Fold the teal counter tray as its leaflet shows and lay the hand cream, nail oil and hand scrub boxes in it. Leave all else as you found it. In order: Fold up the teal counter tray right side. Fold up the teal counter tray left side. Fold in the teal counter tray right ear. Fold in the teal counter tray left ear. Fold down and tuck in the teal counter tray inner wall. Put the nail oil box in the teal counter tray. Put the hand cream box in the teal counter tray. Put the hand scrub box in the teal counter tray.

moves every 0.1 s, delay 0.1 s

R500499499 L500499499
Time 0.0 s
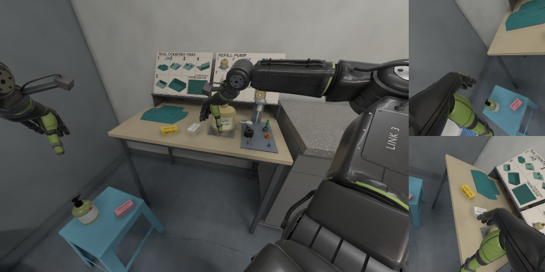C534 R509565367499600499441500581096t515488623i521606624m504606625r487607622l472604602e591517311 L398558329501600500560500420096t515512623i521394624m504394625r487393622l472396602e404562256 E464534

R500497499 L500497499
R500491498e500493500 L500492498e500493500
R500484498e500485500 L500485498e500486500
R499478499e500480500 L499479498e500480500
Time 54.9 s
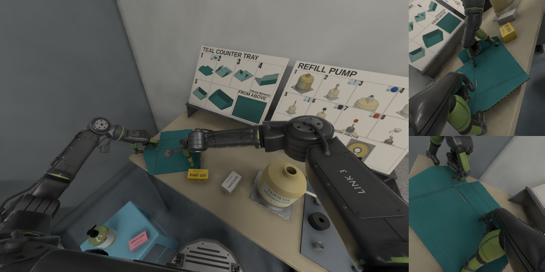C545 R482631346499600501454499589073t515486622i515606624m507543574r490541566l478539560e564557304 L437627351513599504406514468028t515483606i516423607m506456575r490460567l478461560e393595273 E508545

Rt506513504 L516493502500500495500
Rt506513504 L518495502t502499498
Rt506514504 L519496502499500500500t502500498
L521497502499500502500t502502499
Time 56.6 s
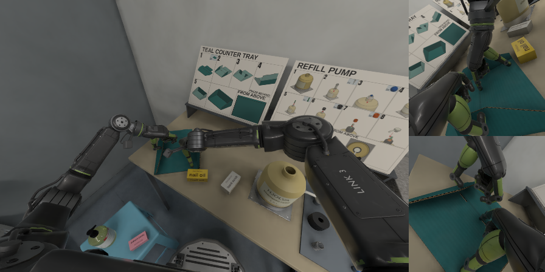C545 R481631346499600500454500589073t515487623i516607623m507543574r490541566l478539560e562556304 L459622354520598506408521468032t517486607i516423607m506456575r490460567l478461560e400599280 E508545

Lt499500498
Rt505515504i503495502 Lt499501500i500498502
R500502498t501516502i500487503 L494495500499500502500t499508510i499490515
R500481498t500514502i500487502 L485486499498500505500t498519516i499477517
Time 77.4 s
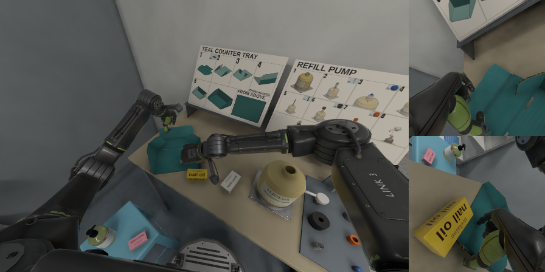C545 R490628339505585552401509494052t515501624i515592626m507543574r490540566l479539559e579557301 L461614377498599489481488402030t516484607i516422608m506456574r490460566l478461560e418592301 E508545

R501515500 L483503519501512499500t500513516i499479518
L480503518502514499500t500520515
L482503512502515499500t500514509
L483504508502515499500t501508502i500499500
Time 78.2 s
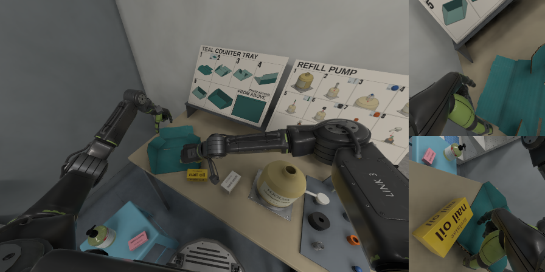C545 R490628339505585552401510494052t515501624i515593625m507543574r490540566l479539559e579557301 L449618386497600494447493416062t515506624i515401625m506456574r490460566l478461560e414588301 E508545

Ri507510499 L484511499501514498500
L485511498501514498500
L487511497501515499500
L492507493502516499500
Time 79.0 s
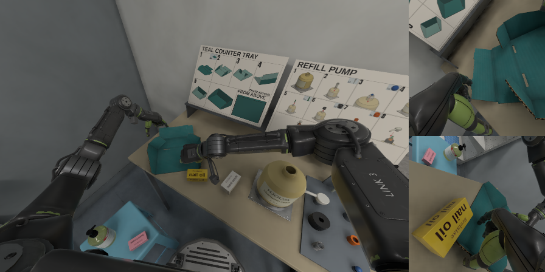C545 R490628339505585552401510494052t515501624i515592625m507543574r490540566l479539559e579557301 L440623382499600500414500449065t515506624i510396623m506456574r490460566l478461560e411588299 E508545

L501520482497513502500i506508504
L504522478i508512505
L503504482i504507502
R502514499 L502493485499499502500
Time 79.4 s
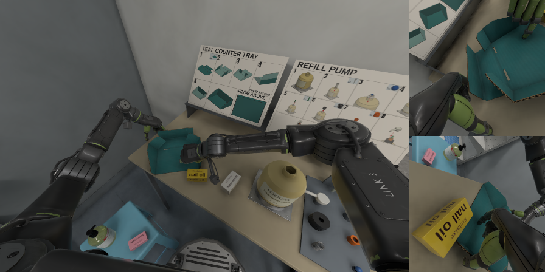C545 R490628339505585552401510494052t515501624i515592625m507543574r490540566l479539559e579556301 L440627375499600499407499463063t515506624i516401626m506456574r490460566l478461560e409590297 E508545

L501486487499497500500
L501486485501496495500i505503501
L500489482504495490500
L500492479505495487500
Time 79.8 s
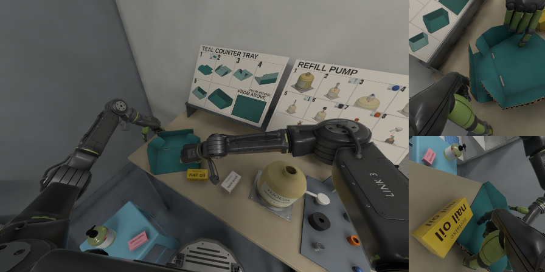C545 R490628339505586552401510494052t515501624i515593625m507543574r490540566l479539559e579556301 L441623370499600500409499459063t515506624i513401625m506456574r490460566l478461560e404592291 E508545

L501494478505495487500i507505502
L503497479504496490500e486509470
L507499481503497492500i507507503e489507474
R500514499 L514502485502500495500i506508503
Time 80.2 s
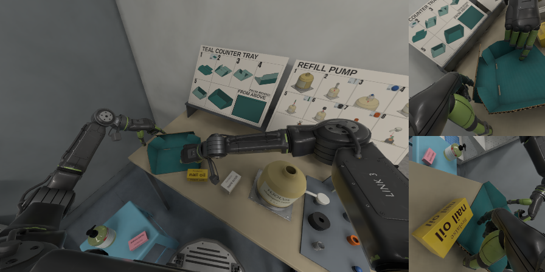C545 R490629339505585552401510494052t515501624i515593625m507543574r490540566l479539559e579557301 L442618362519598511416522451065t515506624i514398624m506456574r490460566l478461560e397597278 E508545

R499514499 L520504489500503497500
R496513499 L525506494499507499500i506505502
R495512499 L525507498498509500500
R494512498498500495500t500501500 L521507500498509500500i506504501
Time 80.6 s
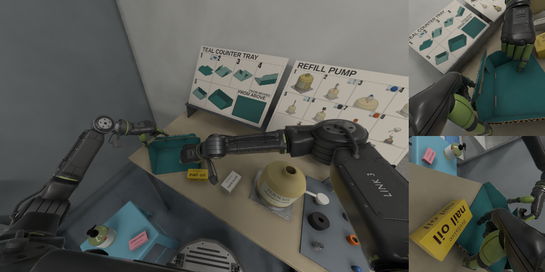C545 R489629339506585552401511494052t515500624i515592626m507543574r490540566l479539559e578557302 L448617359526595515417530453063t515507624i514402626m506456574r490460566l478461560e397600275 E508545

R494512498 L515507501498508500500t501494501i502502500
R496511498i507513498 L508501502500505500500t501490502i498502500m500500498r500500497l501500498
Ri507515498 Lt500488502i497500500m500500497l501500497
R499512498499499496500t500503501 L502501501t500488502i499501500m500500497r500500497
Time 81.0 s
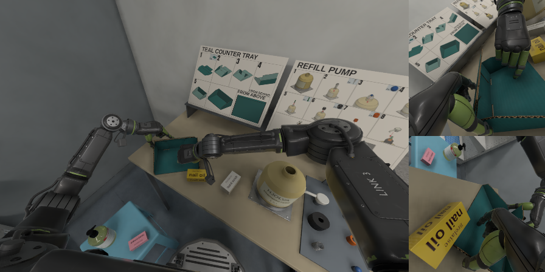C545 R487629339507585552401511494052t515499624i515589626m507543574r490540566l479539559e576557302 L454618359528595511413530461059t516506624i516409628m506456574r490460566l479461559e400601278 E508545

Rt499504501i506517498 Lt500487502i500502500m500500497r500500497l500500497
Ri507518498 Lt500486502i501504501m500500497r500500497
Ri507519497 Lt500487501i501502500m500500497r500500497l501499498
R499512498t499504500i507520496 Lt500491501i501499500m500500497r500500497l501499498
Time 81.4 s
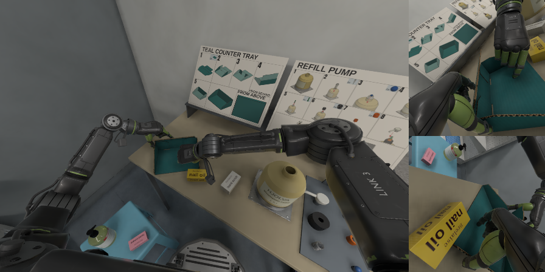C545 R487629339506585552401511494051t515500624i515588626m507543574r490540566l479539559e576557302 L454618359527596511413529461057t515505625i515410628m506456570r490460562l479461556e400601278 E508545

L502500500500500499500t500492501i500497499m500500497l500499498
Ri507520496 L501498496502501494500t500494501i500495499r500499498
Rt499503500 L500496491505501489500t500496501i500495499r499498500
L500495487505501489500t501497501i501495499m500500501l500500501
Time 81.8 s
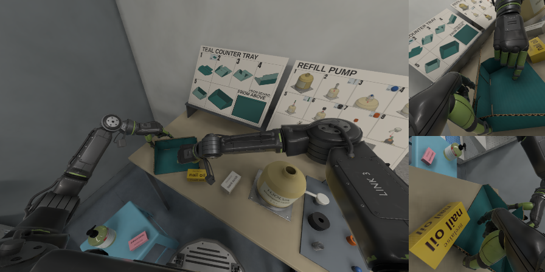C545 R487629339506585552401511494052t515501624i515594625m507543574r490540566l479539559e576557302 L454618358530595512413532462058t514504624i514407627m506456566r490460559l479460553e399601276 E508545

Ri507514497 L501497484503501492500t503497501m500500503r500500502l500500502
Ri507511497 L503499483501500497500t504497501i502499500m500500504r500501503l501501503
Ri507509498 L505502483500500502500t503498501r500501503
Ri508508498 L506505484501500507500i502501501m500500502l501500502
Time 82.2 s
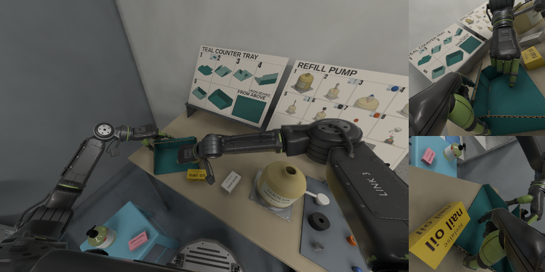C545 R487629339506585552401511494054t515502624i515598625m507543574r490540566l479539559e576557302 L454617352540590517417543464063t512505624i513399625m506456568r490459561l478460555e398605268 E508545

Ri508507499 L507508486502500510500m500500502r500500502
Rt500502501i507506500 L507511490502500512500t503495501i502505502l500500501
Ri507505500 L506511493502499514500t503491501i502510503m500500499r500499500
Ri507504500 L504508496501499510500m500500499r500500499l500500499
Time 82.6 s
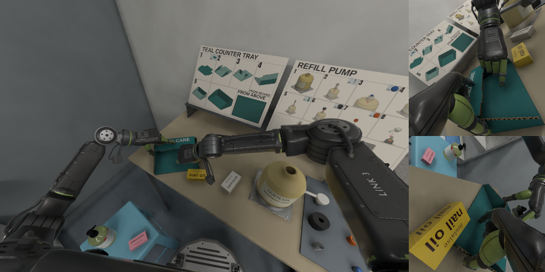C545 R487629339506585552401511494054t514501624i515598624m507543574r490540566l479539559e576557302 L456619347527594521412533465065t512506624i513397624m506456571r490459563l479460557e395603265 E508545

Ri508504500 Lt504491501
Ri508503500 L502503499t505491502i501509502m500500499r500500499
Rt501503500i508502500 Lt505490502i501510502m500500498r500499498l500500498
Lt505489502i501510502m500500497r500500497
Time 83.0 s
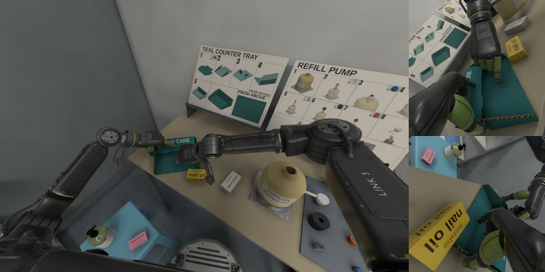C545 R487629339506585552401511494055t514500625i515597625m507543574r490540566l479539559e576557302 L456621346519596522410526465060t510504624i514401626m506456570r490459562l479460556e394602265 E508545

Ri507501500 Lt506491502i501505501m500500497r500500497l501499498
Rt501503501i507501501 Lt505494502i500502501m500500497r500499497l501499498
Ri507500501 Lt505496501i500499500m500499498
Rt501504501 Lt506497501i500498500m500499500r500499500
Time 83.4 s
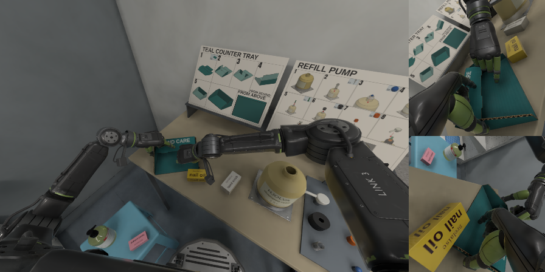C545 R487629339506585552401511494054t515500624i515595625m507543574r490540566l479539559e576557302 L456621346519596522410526465058t509503624i515405627m506456566r490459559l479459554e394602265 E508545

Rt501504500i507500501 Li501500500m500500502r500500502l500500501
Ri507499501 Lt505492502i500505501m500500501r500500501
Lt504490502i500505501m500500499r500500499l500500499
Rt501499501i508502501 L502501502496499502500t504492502i500503501l500500499
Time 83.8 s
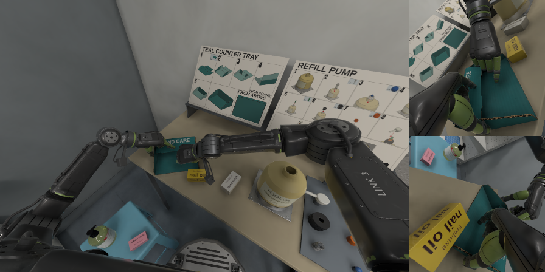C545 R487629339506585552401511493052t515502624i515595625m507543574r490540566l479539559e576557302 L456621346519596522410526465058t511504624i515405627m506456567r490458559l479459554e394602265 E508545

R503513497 L501501505491498506500t504498501i500497499m500501502r500501502l500500501
Rt501499501 L501500507488498509500t504506499i500491497m500501507r500501502l501502503
R503514498t501500500 L500499508488499508500t503509498i500489497m500501508r500501507l500502505
Rt500502500i503498501 L498498508489499507500t502509498i500491497l500501504
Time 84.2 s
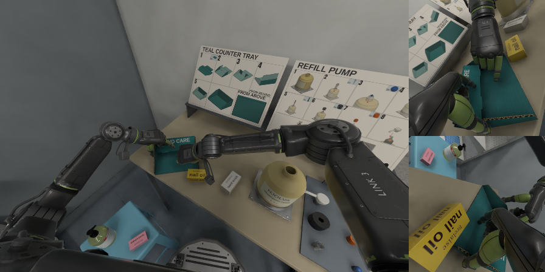C545 R487629339506585552401511493055t515499625i514595626m507543574r490540566l479539559e576557302 L456621347512599512409515462060t513505625i515402626m506457569r490459560l479460554e395600272 E508545

R502515498t500508501i501491501m500500498r500500498l500500499 L497498509490499506500t501505499i499492497l500500503
Rt500515501i502484501m500500497r500500497l500500497 L496498511490499506500
Rt502516501i504483501m500500497r500500497l501500497 L494498513491498506500t500499500i497496498
Rt502513501i504485502m500500497r500500497 L493501513493498506500i497496498l500500501
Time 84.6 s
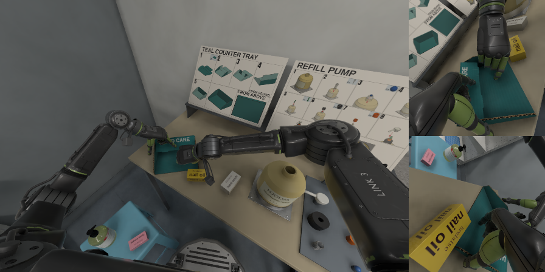C545 R486629339505585552401510493054t513500625i511594625m507543573r490540565l479539559e576558302 L455620348504600499408503462072t515513623i518395624m506457574r490459566l478461559e398596282 E508545

Rt502508501i504489502m500500497r500500497l501501498 L495506510i493497498
Rt501504500i504493501m500500497r500500497l501500498 L497510507
Rt501501500i504495501m500500497r500500497l500500498 L497512505501497502500i489499499
Rt501500500i504497501m500500497r500501498l500501498 L498509505i489500499
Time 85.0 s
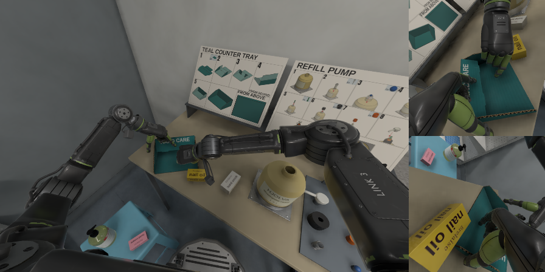C545 R486629339505585552401511493051t514503625i511593625m507543569r490540561l479540555e575558303 L453620351500600491407496463073t515512623i521392623m506457574r490459566l478461560e400595286 E508545

Rt501499501i504498501m500501498l500501499 Li492501499
Rt501499500i504499500m500500501r500501501l500501501 Li492502499
Rm500500503l500500502 Li491502499r499500501
Rt501504500i504495501r500500502 Li491502499
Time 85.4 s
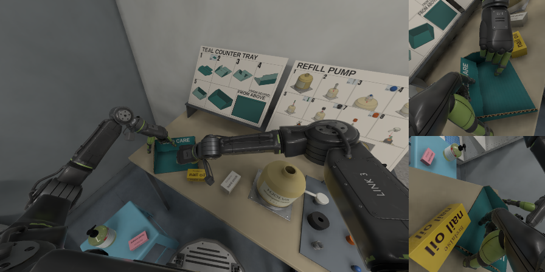C545 R486629339505585552401510493053t514500625i511593625m507544566r490541559l479540553e575558303 L453621351499600493407497463073t515512623i518392623m506457574r490460565l478461560e400595285 E508545

Rt501502500i504496501 Li490502499
Rt501502500 Li490502499r500500502
Rm500500501 Li489502499
Rt500501500r499500501l500499501 L497503505i489502499
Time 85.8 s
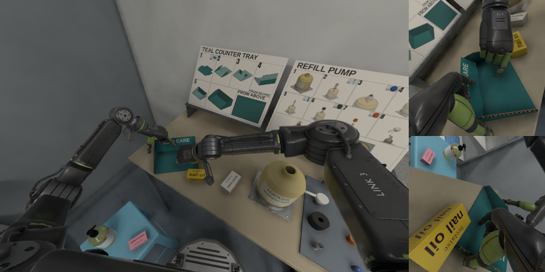C545 R486630339505585552401510493052t515501625i511593624m507544569r490541561l479540555e575558302 L453621351500600493407497463072t515512623i517394624m506457574r490460566l478461560e400595285 E508545

Ri503497501m500500502r500500502l500499502 L497500505498497502500i489503499r500499501
Rt501500500r500500502 L497499508
Ri504498501m500500502 L496499511
Rt500498500i504500501r500500501l501500501 L496502511
